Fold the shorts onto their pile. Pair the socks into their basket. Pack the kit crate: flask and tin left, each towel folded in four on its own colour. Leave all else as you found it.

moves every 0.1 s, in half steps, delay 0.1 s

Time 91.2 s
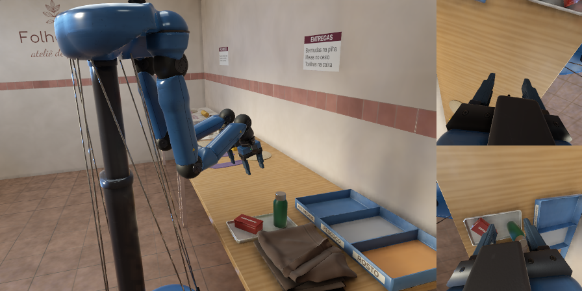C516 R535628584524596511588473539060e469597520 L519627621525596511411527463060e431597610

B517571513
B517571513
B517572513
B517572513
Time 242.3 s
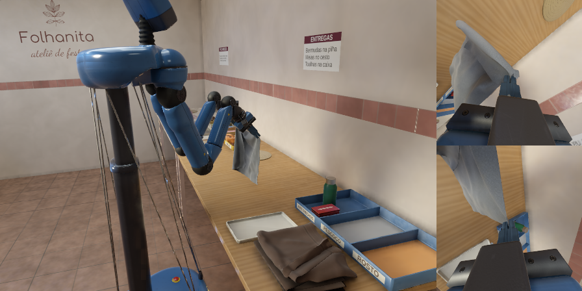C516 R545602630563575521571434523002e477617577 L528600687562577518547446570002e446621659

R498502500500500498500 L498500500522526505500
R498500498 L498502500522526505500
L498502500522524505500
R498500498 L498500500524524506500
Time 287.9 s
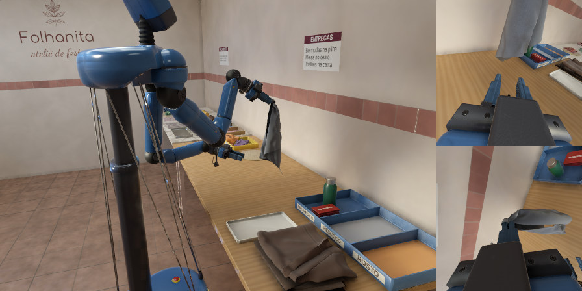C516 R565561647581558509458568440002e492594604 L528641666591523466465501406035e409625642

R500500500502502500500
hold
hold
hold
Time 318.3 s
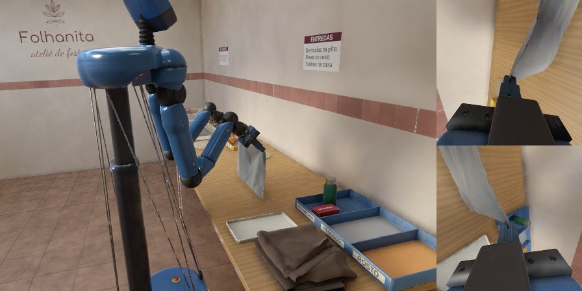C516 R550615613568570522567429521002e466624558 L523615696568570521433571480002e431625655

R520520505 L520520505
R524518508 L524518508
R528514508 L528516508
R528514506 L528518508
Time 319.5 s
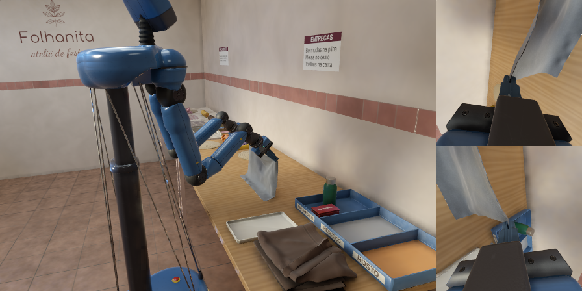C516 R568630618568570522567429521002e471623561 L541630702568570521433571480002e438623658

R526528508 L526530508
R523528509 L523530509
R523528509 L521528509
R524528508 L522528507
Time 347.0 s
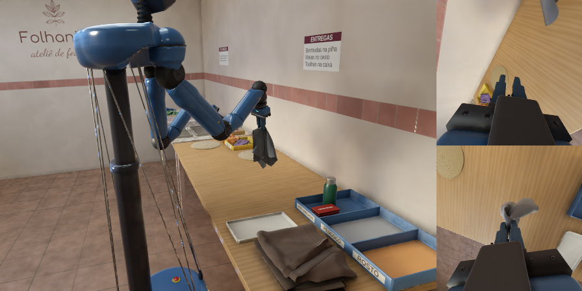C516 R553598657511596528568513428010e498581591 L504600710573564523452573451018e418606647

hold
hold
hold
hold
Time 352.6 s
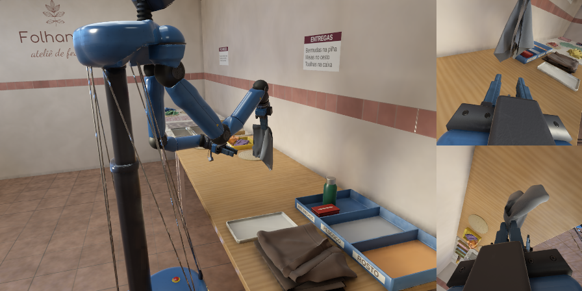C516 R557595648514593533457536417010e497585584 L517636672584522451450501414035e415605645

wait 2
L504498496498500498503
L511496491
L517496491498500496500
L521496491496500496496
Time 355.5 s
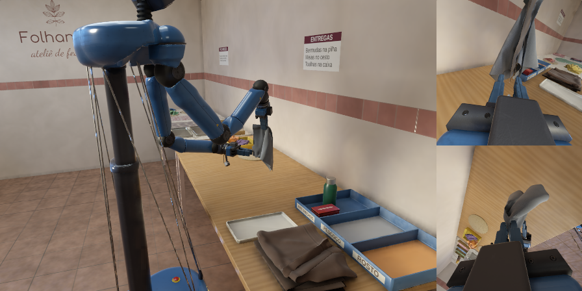C516 R557595648514593533457536417010e497585584 L539634662586503449449501414024e425605652

L508502495
L510500495
L512498493
L512498493
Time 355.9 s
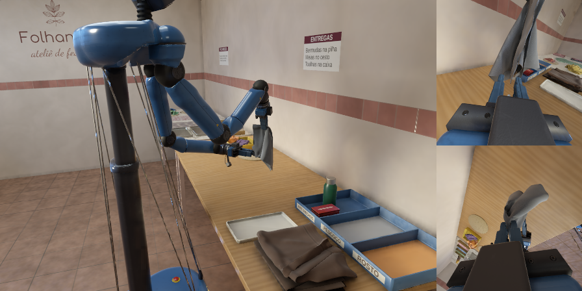C516 R557595648514593533457536417010e497585584 L541634661586503449449501414024e426605653

L512500493
L510500493
L508500493
L508500495
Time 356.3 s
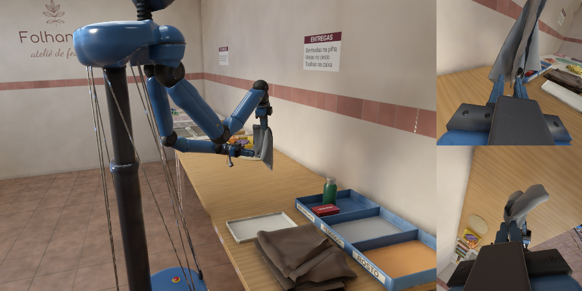C516 R557595648514593533457536417010e497585584 L544634659586503449449501414024e428605654

L506498496
L504498498
hold
hold
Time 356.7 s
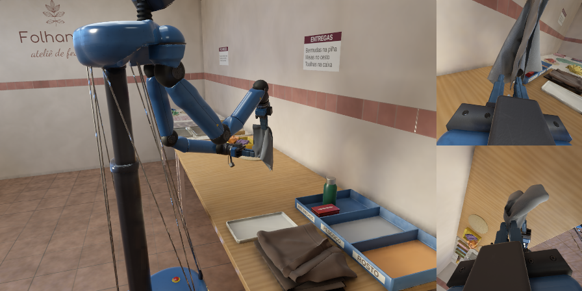C516 R557595648514593533457536417010e497585584 L545634658586503449449501414024e429605654

hold
L498500500500500500495
hold
hold
L500500500500500500505
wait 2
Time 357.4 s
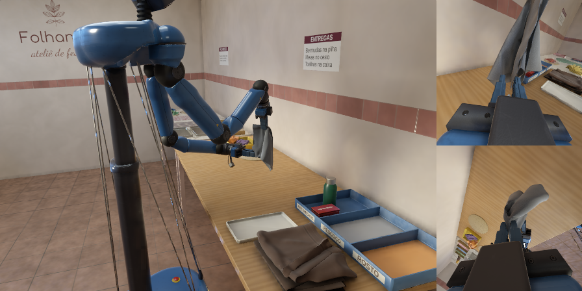C516 R557595648514593533457536417010e497585584 L545634658586503449449501414019e429605654

L500498500500500500496
hold
L498498498
hold
hold
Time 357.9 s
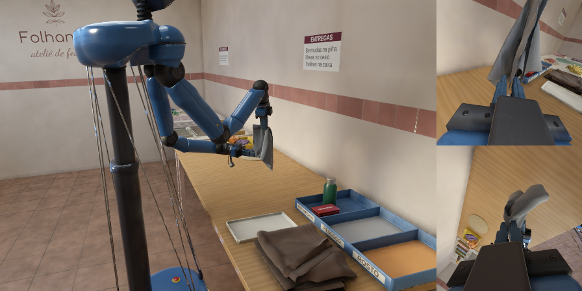C516 R557595648514593533457536417010e497585584 L545634658586503449449501414015e429605654

L498500500500500500495
hold
hold
L500500498
hold
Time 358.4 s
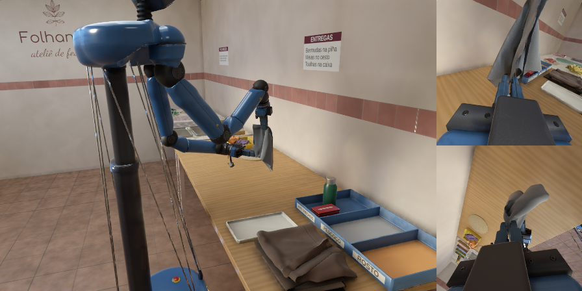C516 R557595648514593533457536417010e497585584 L545634658586503449449501414009e428605654

hold
L500500500500500500503
L500500500500500500503
L500498500500500500503
L498498500500500500503
L498500500500500500495
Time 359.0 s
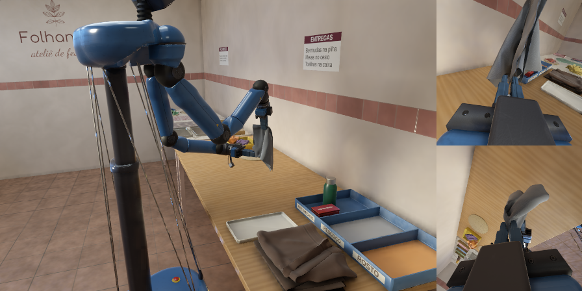C516 R557595648514593533457536417010e497585584 L545634658586503449449501414013e428605654

hold
hold
L500498500
hold
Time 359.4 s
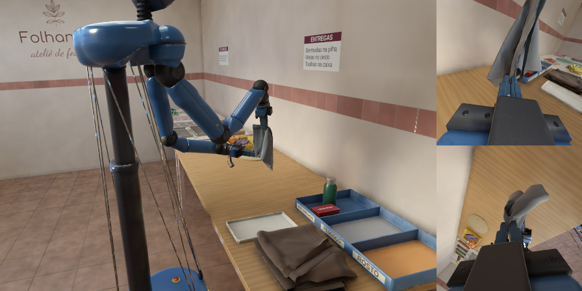C516 R557595648514593533457536417010e497585584 L545634658586503449449501414005e428605654

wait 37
L500500500500500500495
hold
L498498500
hold
hold
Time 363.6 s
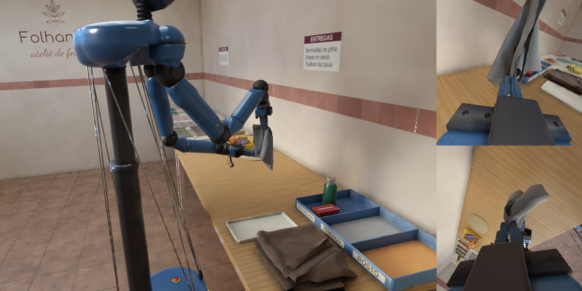C516 R557595648514593533457536417010e497585584 L545634658586503449449501414002e428605654

hold
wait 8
R500496498502498498500 L500492504506498498500
R502492496504496496500 L497482512512494499500
R502488496504492494500 L493476518516492499500
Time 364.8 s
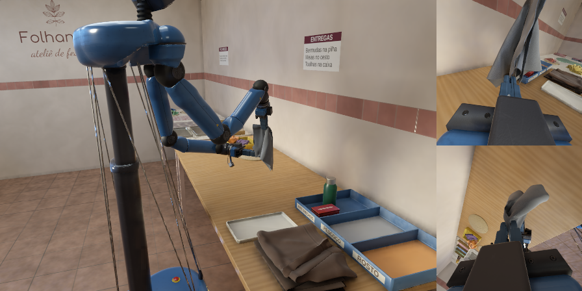C516 R557594647515593534458537417010e497585584 L545633659587504451450504413002e427605653

R502486494504490494500 L493472522520492497500
R500486494506490494500 L494466524522490495500
R500486494506490492500 L494464528524488498500
R500484494506488492500 L494458530528488498500
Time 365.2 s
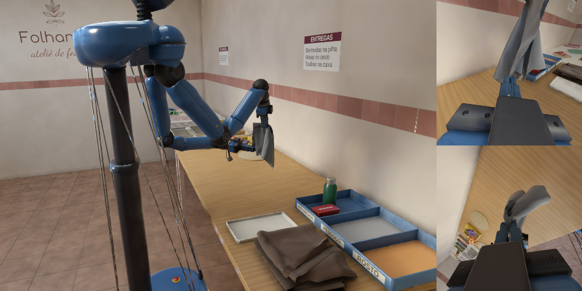C516 R557592647516591538465542416010e497586582 L543627663590509457456516412002e423605651

R503482492506486492500 L494454530530488496500
R503482492506486492500 L494454526530486496500
R501482492509486491500 L495456522532486496500
R501484492509486491500 L497454518532486496500
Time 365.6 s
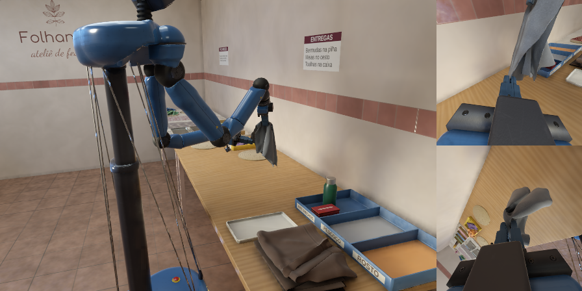C516 R558588645517588544476547415010e498586580 L542618670594516469465537414002e419605649

R501486492509486491500 L499454518530486496500
R500490494506486492500 L499456514530488496500
R502492494506488492500 L501458510530488498500
R502494494505488490500 L504460506530492500500
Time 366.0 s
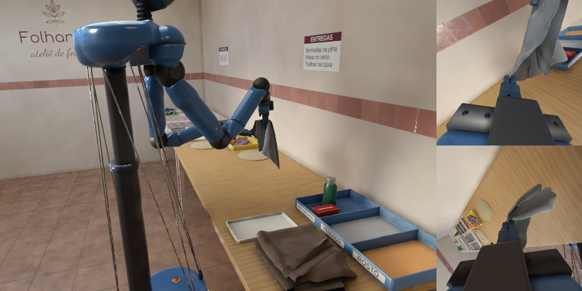C516 R558585644518584552489554417003e497588577 L542608674597519483474558423002e416605647

R500496494501490488500 L506460504530498500500
R500496494501490486500 L506460502532500502500
R501494492501490486500 L508458503532502502500
R501496492499490486500 L508456503532502502500
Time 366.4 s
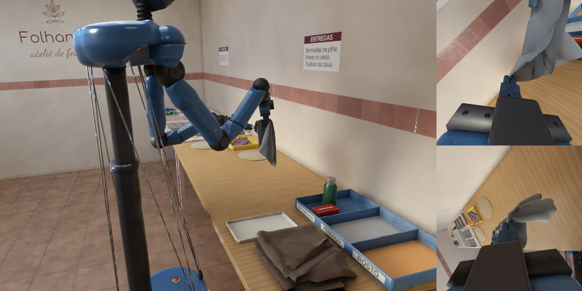C516 R558584642521581555501556417003e496589575 L543599675597523491476575438002e417605648

R499496492499490484500 L508456501532500504500
R499496492501490484500 L510458499534500504500
R499494492501490486500 L510458501534502502500
R499496492501490486500 L510458501534502502500
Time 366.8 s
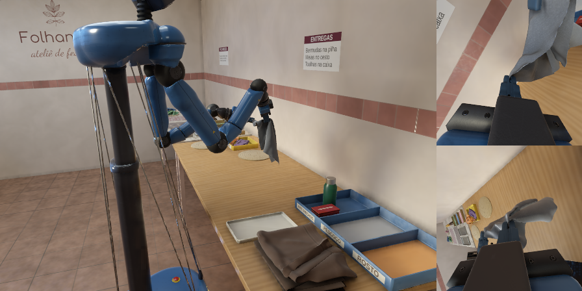C516 R558583641526578557514555418003e494591574 L545590676596527497474587458002e421605650

R497498492501490486500 L508460501534500504500
R497498492499490486500 L508460499532500502500
R496496494499492486500 L508462499532502502500
R498496494501492486500 L508462501534502504500
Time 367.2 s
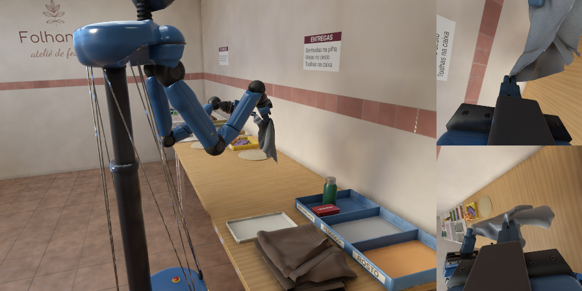C516 R558582639530575559527553420003e491594571 L547580676596529504472595485002e429605652

R498498496501490488500 L508462503534500504500
R500500496501492488500 L508464501532500502500
R500500496501492488500 L510466501532502502500
R498500498501494488500 L510468499532500504500
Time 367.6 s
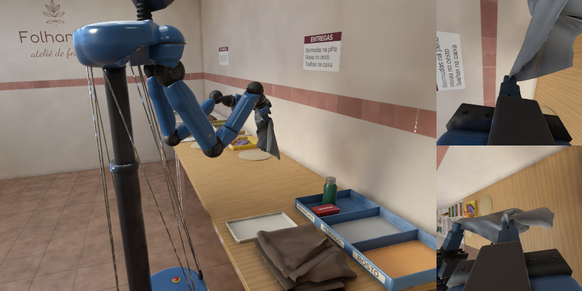C516 R557582638533572561536550422003e489595570 L549573676595530510469595506002e434604653

R498500502501496488500 L510468495534498504500
R498500502499494488500 L510470493536498504500
R498498502499494488500 L513470489536498506500
R498498504501496488500 L517470487536498506500
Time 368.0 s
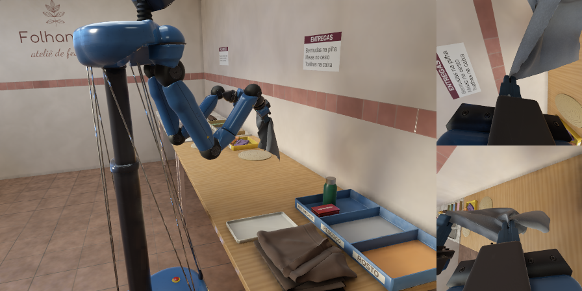C516 R557582638536569563544547423003e487596568 L551566676594530518466589530002e440603653

R498500506501496488500 L517470487536498504500
R498500506501496488500 L515472485534498504500
R500498504501496488500 L513474485532498504500
R500498502501496490500 L513476487530500504500
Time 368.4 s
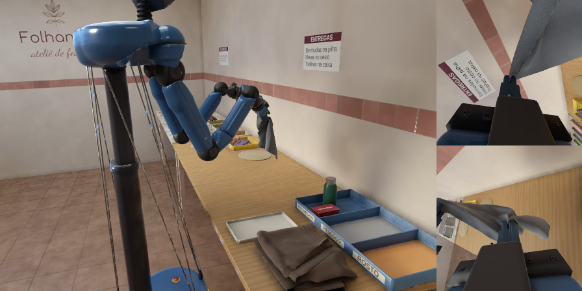C516 R557582639541565564551542425003e484598567 L554559673592527528462576552002e447601651

R498498502501498492500 L511480489528500504500
R498500502500498494500 L511484491522498503500
R498500502500498496507 L508486493518498503500
R500500500500500496500 L506488496514498503500
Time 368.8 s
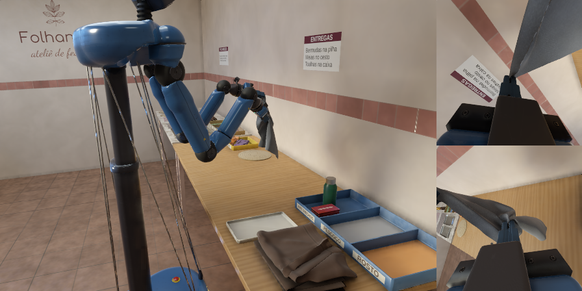C516 R557582640543562566555539427003e482598566 L557554670591524534459563566002e451599649

R498500498500500496517 L506490498510500503500
L506494498508500503500
R496498498498502498527 L504494498508498503500
R496496498498502496500 L504494498508498503500
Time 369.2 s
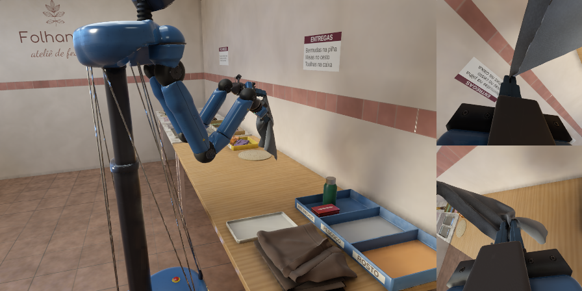C516 R556582640544561566556538427017e481599566 L559552669590523536457556571002e454598648

R496496498500500498510 L504494500506500502500
R496496496 L502496500504500502500
R498496498500500498500
R498498500
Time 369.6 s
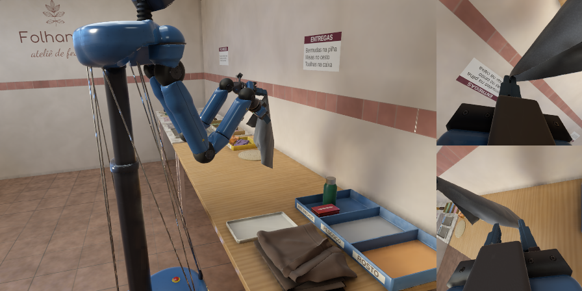C516 R556581639546560565557537426040e480599566 L560551669590523538456552573002e455598648

hold
hold
hold
hold
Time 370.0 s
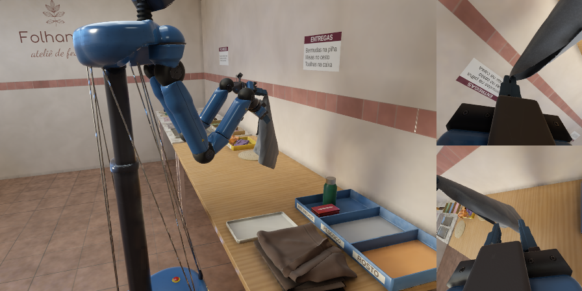C516 R555581639546560565557536426040e480599565 L560551669590523538456551573002e455598648

hold
R497504484498502496500 L502498498506498502500
R494510468499504490503 L504496496510496505500
R491516455499504486500 L504496494512494505500
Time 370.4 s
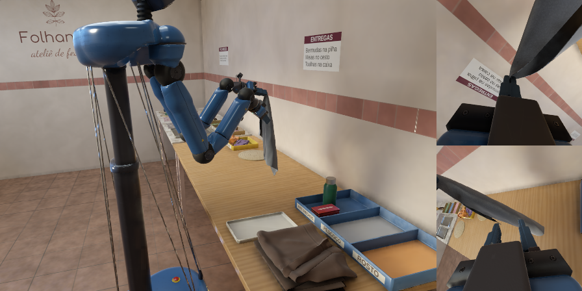C516 R555581638548560565557535426040e479600565 L560551669589523539455550574002e456598647

R489520445497504484500 L504496492514494507500
R490524439495506482500 L504494492515492509500
R490526439495506480497 L506494492517490509500
R490530441495506480500 L508496493519490509500
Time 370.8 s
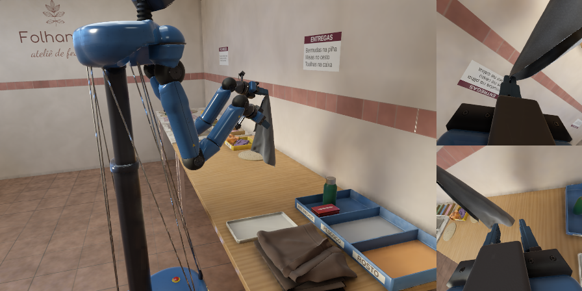C516 R553586626557555562558527423043e468604556 L561550668586524546449540576002e459596645

R489534445497506480493 L511496491519492509500
R491536449497504480500 L511496491519492509500
R493534453495504480500 L511496491517490509500
R494532468497506482500 L509494491518490507500
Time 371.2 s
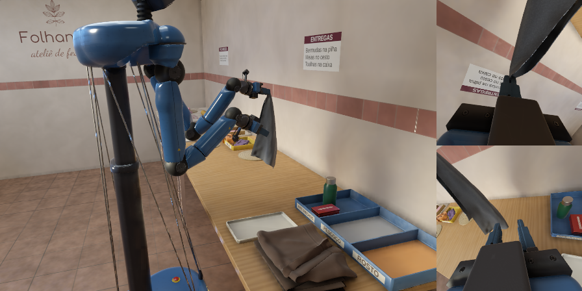C516 R551593614567547558558515420036e451605546 L563550666581522555441524577002e462594642

R495532480497506484500 L507496490516492507500
R497532492499506488500 L507498490510490507500
R498536500501506490500 L509498491506486506500
R500542502501506490500 L511500491504484504500
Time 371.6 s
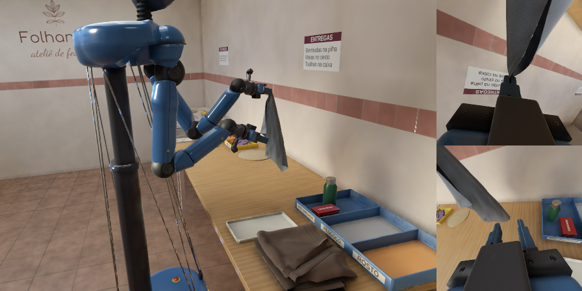C516 R550600609574539554556507418036e441604540 L565549663575520563434513574002e465592638

R498546502501508492500 L509502487504486504500
R496546502501508492500 L509502487504486504500
R496544504503506492500 L507498486502486504500
R496546506503504492500 L509498485502486504500
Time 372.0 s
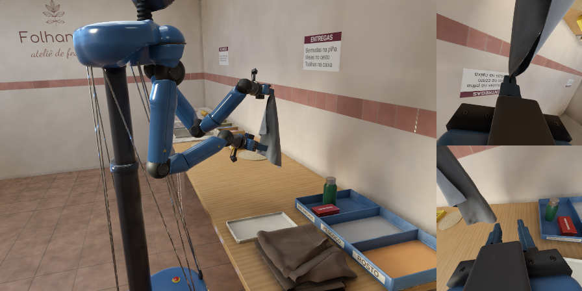C516 R550610609580534550552503415036e437603536 L567549661567521572426508567002e470588635

R498544506501504492500 L509500485504486504500
R500542506500506494500 L511500485504486504500
R500542506500506494500 L511500485502486504500
R500538506500504494500 L511500485502486504500
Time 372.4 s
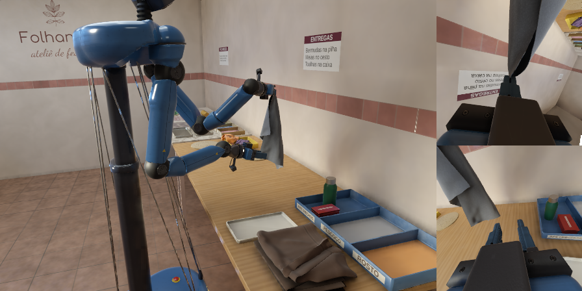C516 R549620610583529547549501413036e436603534 L569549657558521579419504558002e475584631

R498534506500504494500 L509498483504488504500
R498526506500504496500 L507498482504488504500
R498520504500504496500 L507500484502488502500
R500518504502504496500 L507500484502488500500
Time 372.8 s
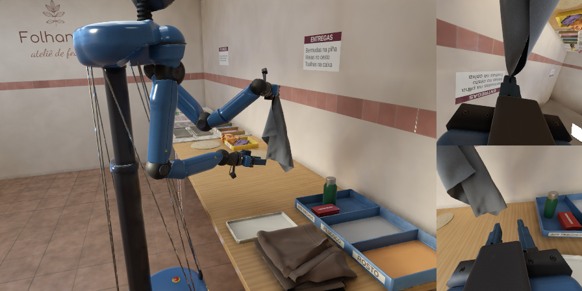C516 R549627612586525544546500411036e438603534 L571549654549521585413500550002e480578627

R501516508502504496500 L507500484500488502500
R503514508500504496500 L511500483500486502500
R503512510500504496500 L511500483500486500500
R503512512502504496500 L511500481500486500500
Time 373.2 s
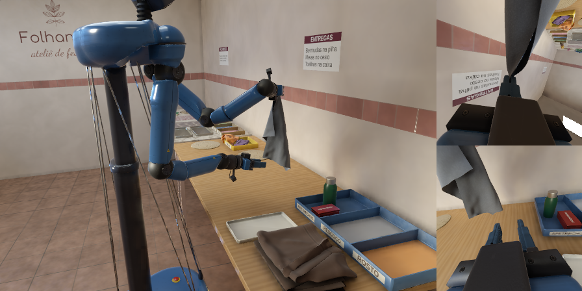C516 R550631613588522542543499410036e440603534 L573549650540521589409499541002e484572623

R501510514502504498500 L513500481498486500500
R501510514502504498500 L511500481498488500500
R503510512 L509498483500490500500
R503506512500502496500 L509498485500490500500
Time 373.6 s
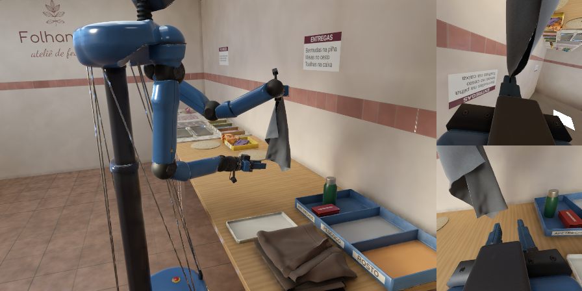C516 R550634616590519539540499409036e443604536 L576549646530521593405500531002e490564620

R503504512 L507498486500490500500
R503504510502502498500 L505498488500492500500
R502504506 L505498490500494500500
R500500504 L502498494
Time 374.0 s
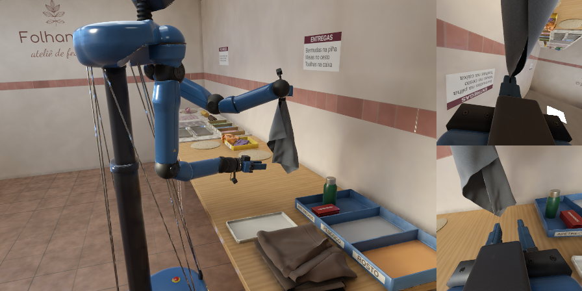C516 R551635619591517538539499408036e445605538 L578549642524520595403499524002e494556617

hold
hold
hold
hold
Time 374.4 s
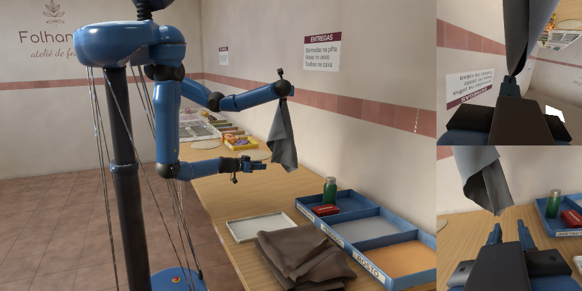C516 R551635619591516538539500408036e446605538 L578549642523521595403499523002e495554616

hold
hold
hold
hold
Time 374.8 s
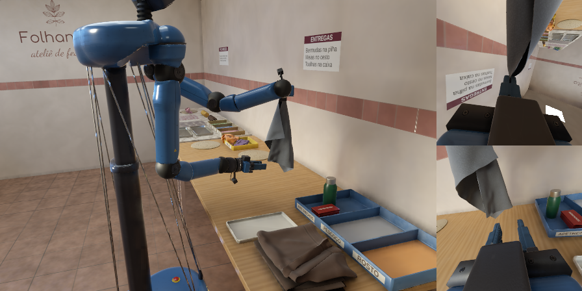C516 R551635619591517538539499408036e446605538 L578549642523521595403499523002e495554617

hold
hold
hold
hold
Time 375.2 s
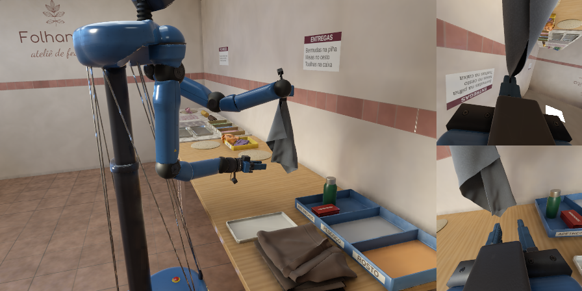C516 R551635619591517538539499408036e446605538 L578549642523521595403499523002e495554617

hold
hold
hold
hold
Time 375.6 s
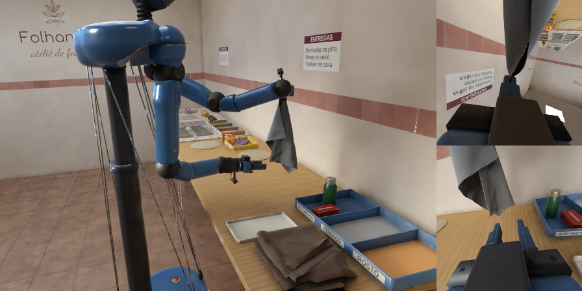C516 R551635619591517538539499408036e446605538 L578549642523521595403499523002e495554617

hold
hold
hold
hold
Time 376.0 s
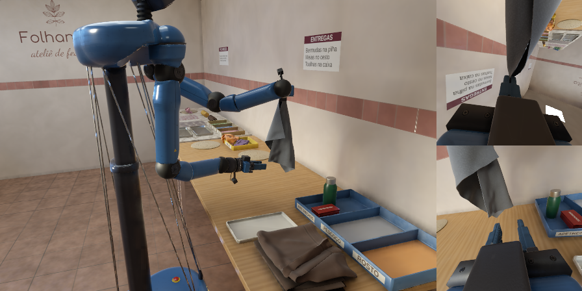C516 R551635619591517538539499408036e446605538 L578549642523521595403499523002e495554617

hold
hold
hold
hold
